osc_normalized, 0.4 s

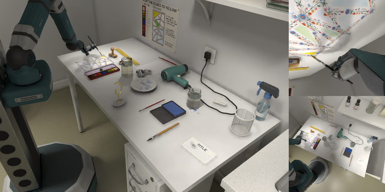R 445 513 69, 89 46 -1, -34 64 -69, 3, tips 15 37 124, 24 54 126, 7 55 125. Base. Camera 255 -1044 717, 28 76 -58, 94 -34 1

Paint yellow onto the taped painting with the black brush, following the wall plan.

[0.137, -0.117, -0.043, -0.003, 0.000, -0.076, 1.00, 0.000, 0.000, 0.000, 0.000, 0.000, 0.000, 0.000, 0.000, 0.000, 0.000, 0.000, 0.000]
